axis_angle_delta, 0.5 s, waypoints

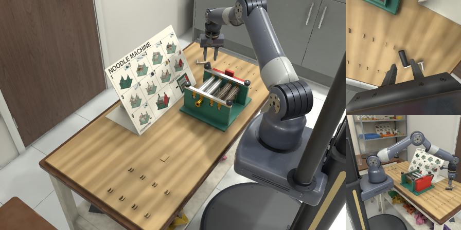R 516 -418 822, 0 0 -100, 85 53 0, 38. Base. Camera -15 927 1791, 35 -64 -69, -87 -49 1

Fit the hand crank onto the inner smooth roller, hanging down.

position: 0.1 0.0 -4.6; rotation: -0.08 -1.00 -0.02 0.5
base: 0.0 0.0 0.0
